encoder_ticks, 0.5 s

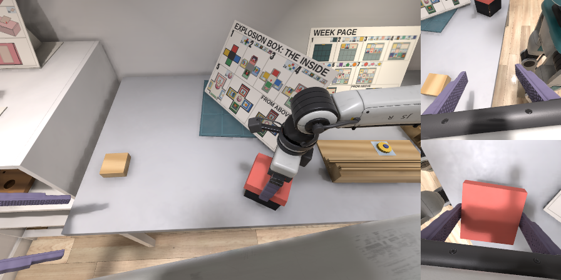R joints 86 58 -104 131 -103 78 21, 328 -217 88, 0 0 -100, 80 -59 0, 112. L joints 92 108 -114 124 -50 59 93, 276 279 155, 11 -76 -65, -99 -15 0, 100. Torso joints 405. Base. Head -10 54. Camera 142 -12 565, 58 -10 -81, -17 -98 0
3025,2708,865,3533,876,2938,2282,112,3100,3281,748,3455,1478,2721,3101,100,405,0,0,2048,1935,2661

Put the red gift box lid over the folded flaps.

3024,2853,861,3546,870,2929,2151,103,3100,3280,748,3456,1478,2721,3102,100,405,0,0,2048,1935,2660
